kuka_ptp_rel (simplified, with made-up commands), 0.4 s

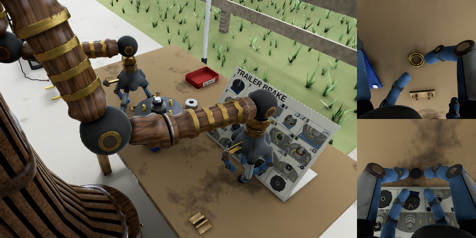R joints 77 15 -65 83 14 -89 -58, 545 -468 64, 0 0 -100, 71 70 0, 53, tips 0 -36 178, 36 0 179, 0 37 178, -37 0 179. L joints -10 -9 -9 97 -1 -88 -34, 438 102 34, 0 0 -100, -60 80 0, 47, tips 0 34 164, 142 0 162, 0 -32 163, -146 0 158. Torso joints 640. Base. Camera 22 -794 797, 45 60 -66, 81 -59 0

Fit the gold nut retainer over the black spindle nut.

R: PTP_REL {A1 -0.07, A2 0.05, A3 0.01, A4 -0.05, A5 0.04, A6 0.01, A7 0.04}
R: GRIP(53.5)
L: PTP_REL {A1 0.01, A2 0.25, A3 0.00, A4 -1.03, A5 0.04, A6 0.76, A7 0.02}
L: SET_thumb({thumb_x 0.0, thumb_y 0.8, thumb_z -0.5})
L: SET_middle({middle_x 0.5, middle_y -2.2, middle_z 0.5})
